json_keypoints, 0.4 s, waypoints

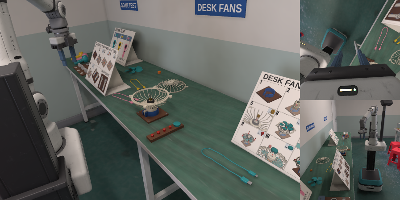R 407 -174 325, 0 1 -100, 61 -79 -1, 47. Base. Camera -666 -166 603, 83 -30 -46, -38 -92 -11
{"arm": {"points": [407.2, -174.5, 445.4, 386.3, -147.4, 325.6, 427.5, -200.4, 325.3]}, "base": [0.0, 0.0, 0.000]}

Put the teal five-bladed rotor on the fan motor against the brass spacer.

{"arm": {"points": [407.8, -174.8, 445.0, 386.9, -147.6, 325.3, 428.1, -200.6, 324.8]}, "base": [45.5, -1.5, -0.035]}
